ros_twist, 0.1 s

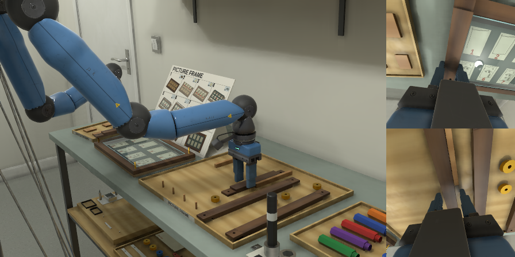R 587 -333 885, 0 0 -100, 0 -100 0, 44. L 476 310 914, 0 0 -100, -2 -100 0, 30. Base. Camera -209 -1311 1470, 51 80 -31, 83 -55 -5

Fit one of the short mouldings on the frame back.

right_twist: {linear: {x: 0.000, y: 0.000, z: 0.000}, angular: {x: 0.00, y: 0.00, z: 0.00}}
right_gripper: {position: 0.044}
left_twist: {linear: {x: -0.006, y: -0.008, z: 0.000}, angular: {x: 0.00, y: 0.00, z: 0.00}}
left_gripper: {position: 0.000}
cmd_vel: {linear: {x: 0.000, y: 0.000}, angular: {z: 0.00}}
